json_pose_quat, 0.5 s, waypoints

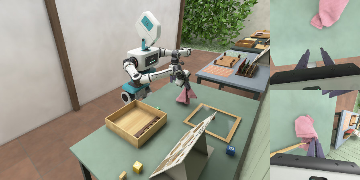R 596 -95 187, 12 65 -75, 14 74 66, 5. L 377 38 137, 0 0 -100, 2 -100 0, 50. Base. Camera 1051 -1226 801, -60 64 -48, 74 67 -3
{"right": {"position": [0.596, -0.095, 0.187], "rotation": [0.031, 0.087, 0.932, 0.349], "gripper": 0.005}, "left": {"position": [0.377, 0.038, 0.137], "rotation": [0.002, -1.000, -0.009, 0.000], "gripper": 0.050}, "base": [0.000, 0.000, 0.000]}

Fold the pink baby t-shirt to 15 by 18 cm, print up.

{"right": {"position": [0.602, -0.094, 0.194], "rotation": [0.027, 0.073, 0.937, 0.341], "gripper": 0.000}}
